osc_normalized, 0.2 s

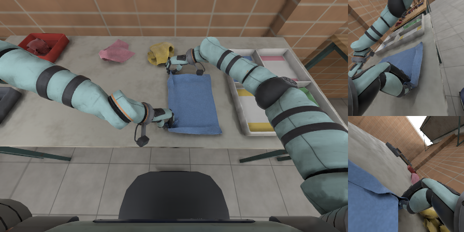R 657 18 21, 6 37 -93, 15 91 38, 0, tips 13 35 103, 17 46 104, 3 45 103. L 360 24 37, -14 -11 -98, -62 78 0, 0, tips 11 -36 103, 18 -45 105, 4 -45 104. Base. Head 0 49. Camera 194 0 446, 46 0 -89, 0 -100 0

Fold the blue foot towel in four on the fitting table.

[0.000, 0.000, 0.000, 0.000, 0.000, 0.000, 1.00, 0.004, 0.009, 0.001, 0.001, -0.007, 0.000, 0.000, 0.000, 0.000, 0.000, 0.000, 0.000, 0.000, 0.000, 0.000, 1.00, 0.000, 0.000, 0.000, 0.000, 0.000, 0.000, 0.000, 0.000, 0.000, 0.000, 0.000, 0.000, 0.000, 0.000]
